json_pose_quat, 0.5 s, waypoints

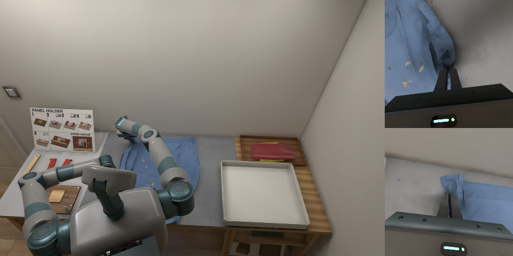R 860 -151 18, 26 -17 -95, -42 -91 5, 5. L 500 4 18, -4 -10 -99, 41 90 -11, 8. Base. Camera -410 -81 1349, 66 -27 -70, -37 -93 2
{"right": {"position": [0.860, -0.151, 0.018], "rotation": [0.058, 0.965, -0.206, 0.149], "gripper": 0.005}, "left": {"position": [0.500, 0.004, 0.018], "rotation": [0.009, -0.212, -0.976, 0.054], "gripper": 0.008}, "base": [0.000, 0.000, 0.000]}

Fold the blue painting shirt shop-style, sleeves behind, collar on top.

{"right": {"position": [0.860, -0.152, 0.022], "rotation": [0.040, 0.966, -0.205, 0.153], "gripper": 0.003}, "left": {"position": [0.499, 0.001, 0.021], "rotation": [0.006, -0.207, -0.978, 0.025], "gripper": 0.005}, "base": [0.000, 0.000, 0.001]}
